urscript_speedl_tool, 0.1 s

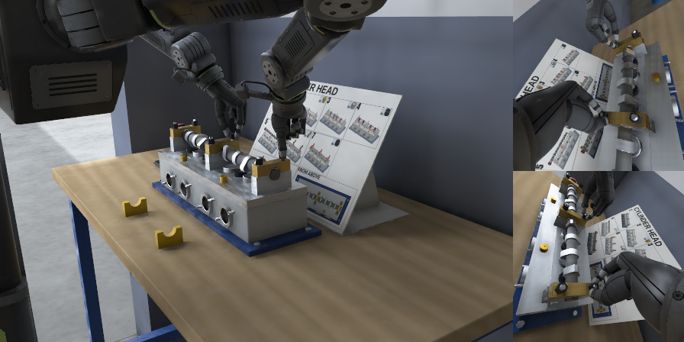R 41 268 976, 0 100 -1, 7 1 100, 1, tips 11 29 104, 15 49 106, 6 36 55, -8 34 50, -18 33 45. L -64 267 1148, -1 100 1, -94 -1 34, 0, tips 13 -31 104, 13 -51 106, 5 -37 58, -8 -34 52, -17 -33 47. Base. Camera 442, -1 30 95, 100 3 0

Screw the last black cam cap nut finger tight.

speedl(in_tool([0.002, 0.002, -0.011, -0.08, 0.05, 1.43]), a=5) # right
rq_move(255) # right
set_thumb([0.000, 0.000, 0.000]) # right
set_index([0.000, 0.000, 0.000]) # right
set_middle([0.000, 0.000, 0.000]) # right
set_ring([0.000, 0.000, 0.000]) # right
set_little([0.000, 0.000, 0.000]) # right
speedl(in_tool([-0.020, 0.003, 0.000, -0.08, -0.06, 1.35]), a=5) # left
rq_move(255) # left
set_thumb([0.000, 0.000, 0.000]) # left
set_index([0.000, 0.000, 0.000]) # left
set_middle([0.000, 0.000, 0.000]) # left
set_ring([0.000, 0.000, 0.000]) # left
set_little([0.000, 0.000, 0.000]) # left
set_base([0.000, 0.000, 0.00])
